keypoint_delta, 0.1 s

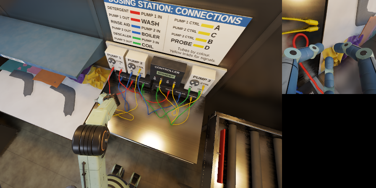R -333 900 450, -58 71 40, -49 -69 53, 23, tips 0 -20 147, 17 9 146, -17 10 147. Base. Camera 1909, -2 88 48, 100 2 0

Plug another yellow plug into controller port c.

R490515507510509486499513480i500500500m500500500
